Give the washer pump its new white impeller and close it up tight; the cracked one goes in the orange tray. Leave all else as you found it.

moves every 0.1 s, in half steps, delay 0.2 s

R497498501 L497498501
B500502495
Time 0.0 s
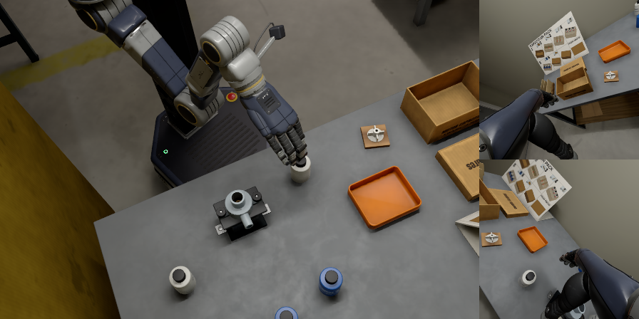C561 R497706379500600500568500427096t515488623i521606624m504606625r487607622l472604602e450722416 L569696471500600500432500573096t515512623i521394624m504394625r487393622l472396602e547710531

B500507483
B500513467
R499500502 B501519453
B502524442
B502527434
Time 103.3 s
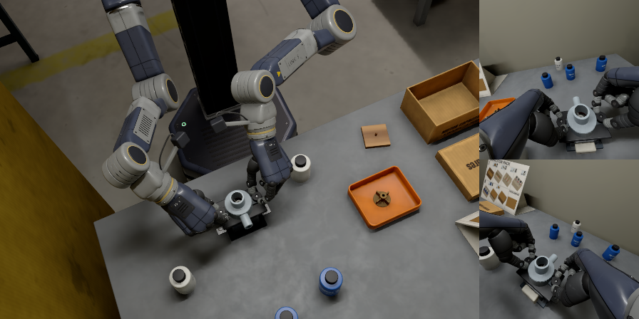C561 R462731349534591525559500419005t513532624i517561625m506544565r490541557l479540552e424722423 L482731358466591475441500581005t516467624i515439624m507456564r490459557l479459552e530709453

R500500504498538499500 L500496500500536500500t499480493i503520493r499498499
R501500507500536500500t509521493i502482493r500502499 L500498500499536502500
R504500506500536500500 L501498498499538502500e509488500
R504500506502536501500 L501498498500538500500
R506500507502536501500 L500498500500536500500
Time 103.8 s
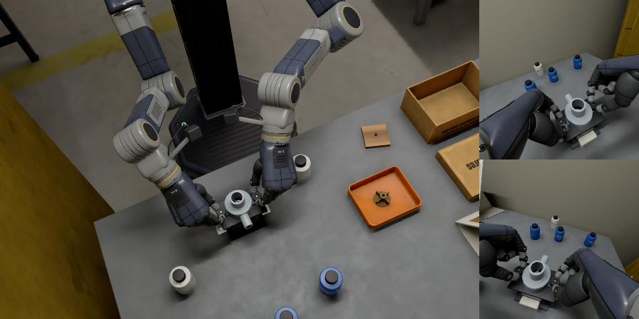C561 R462731349541590511528500404004t511533623i516560625m506545563r490542556l478541551e426730431 L482731358460591489472499596005t517467624i515439625m507455563r490458556l478458551e534710455

R506502507499532502500t511520493 L500498500499534502500
R506502505499528502500 L499496502497528501500
R506500505500516500500t514519493 L499496502498516499500t497479492
L499498502500506500500
hold
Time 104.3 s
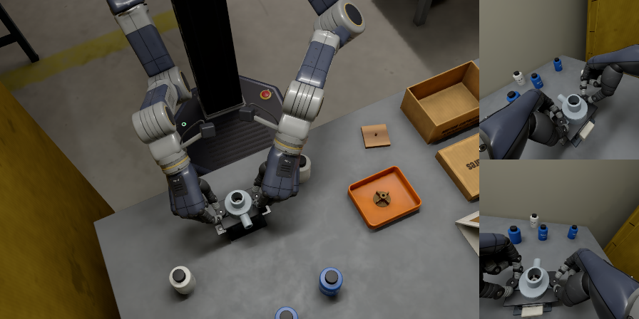C561 R461731349542591498496500400003t510534623i516560624m506545563r490543556l478541551e429733436 L482731357458591501504500600005t518468624i515439625m507455562r490457556l478458551e534707453

R512500503
Rt509514495i502489496 Lt499485495i503515495
R513498501t503505499i501496499 L504496502t500495499i501505499
R513494501t500499500i500501500 L505492502t500501500i500499500
R511484500500494500500t501498500i500502500 L505482502500494500500t500502500i500498500
R508470501500488500500t502498500i500503500 L506470505500488500500t500503500i500497500
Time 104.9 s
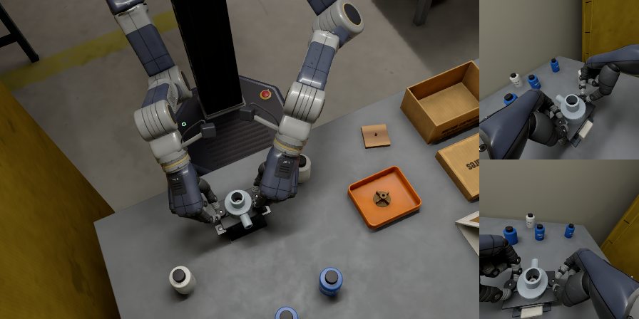C561 R461731349542591497494500400003t511534623i516559624m506545563r490543556l478541551e429734437 L481731357458591503506500600006t517468624i516439625m507455562r490457556l478458551e533706453

R499452502500480500500t503498500i500504500 L510456513500482500500t500504500i500496500
R484444502502474501500t502487501i499514501m500499505r500498504l500499502 L513446521500476500500t499512500i499488500m500501505r500500503l501502503
R462440503500470500500t502485501i499514501m500499504r500499503l501498505 L520440538500470500500t499513500i500487500m499501506r500501504l500501503e534488513
R440440506500468500500i499512501m500498508r500498507l500499504 L530440551500468500500i500490500m499500506r500502507l500501504e540488518
R437444509500470500500m500500506r500500504 L535446553500470500500t499505500i500495500m499500506r500501504l500501502
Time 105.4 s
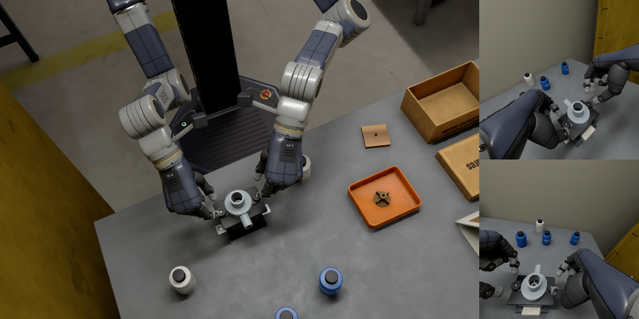C561 R460720349542591505511500401016t513526624i516568625m506544565r490542558l478541552e429728430 L485720360458591496490500599018t516476625i515430625m507456565r490458557l478459552e536704454

R445450510500472500500t501498500m500500506r500500504l500500502 L533454548502474501500m500500505r500499504l501503504
R457462507500478500500t501499500i500501500m500501504r500500502 L527464538503480499500m500501505r500500502l501501504
R467474505500484500500r500500502 L519474531501484498500r500500502l501501504
R479484504500490500500i500501500r500500502l500500502 L511486520500490500500
R490492502r500500502 L506492511502496501500r500500501
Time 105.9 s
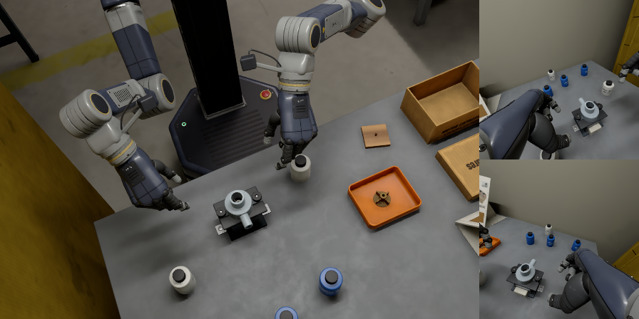C561 R445707351539591514535500406029t515516624i515577625m506543574r490541564l478540557e422718420 L493708371460591485465500594029t515484625i515423625m506456573r490459564l479461558e545702458

R495496502500498500500 L504496506r500501501
R497496503r500499501l501500501 L505498504
L503498503500500500500r500501501
hold
hold
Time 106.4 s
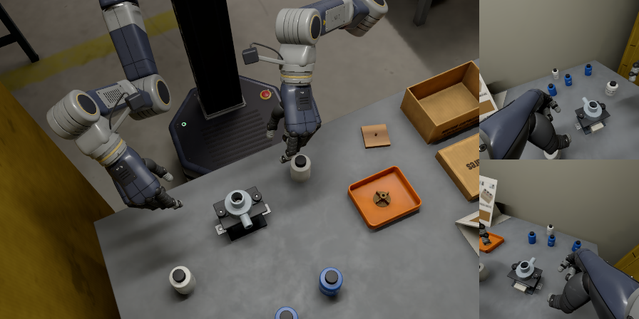C561 R443706351539591516538500408029t515516624i515578625m506544574r490541566l478540559e420716418 L495706373461591484462500593029t515484625i515423625m506457574r490460565l479461560e546702459

hold
hold
hold
hold
hold
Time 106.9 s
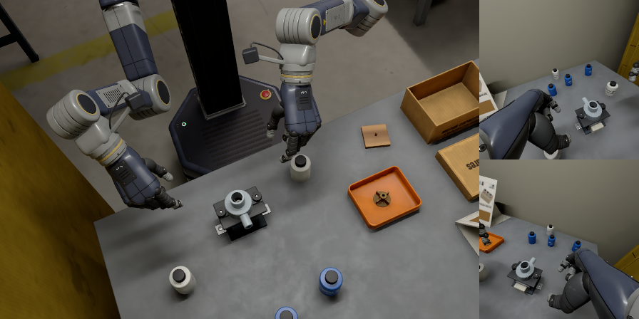C561 R443706351539591516538500408029t515516624i515578625m506544574r490540566l479540559e420716418 L495706373461591484462500592029t515484625i515423625m506457574r490460566l479461560e546702459

hold
hold
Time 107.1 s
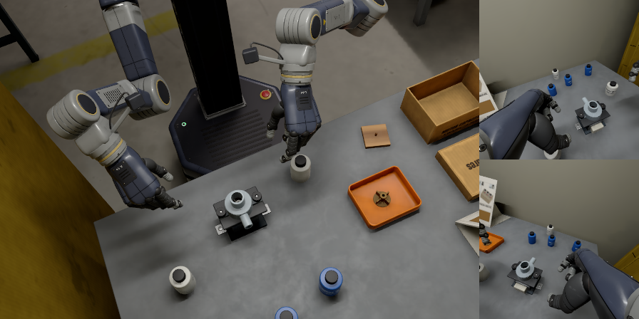C561 R443706351539591516538500408029t515516624i515578625m506544574r490540566l479540559e420716418 L495706373461591484462500592029t515484625i515423625m506457574r490460566l479461560e546702459

hold
hold
hold
hold
hold
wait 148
done
